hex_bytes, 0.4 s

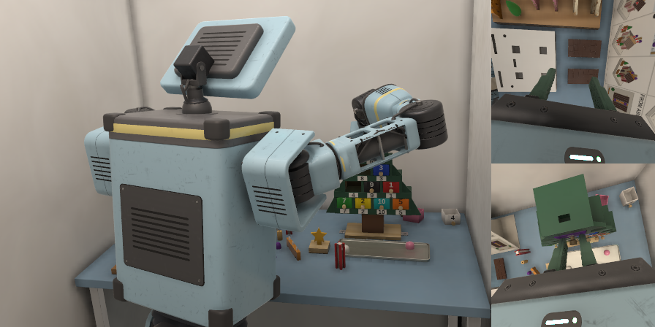R 354 472 1596, 14 85 51, 96 0 -27, 22. L -141 573 1633, -28 95 14, 45 0 89, 62. Base. Camera 765, -2 28 96, 100 8 0

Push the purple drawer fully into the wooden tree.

8217FE81C800800800CBB8008008008008008006FB800800800
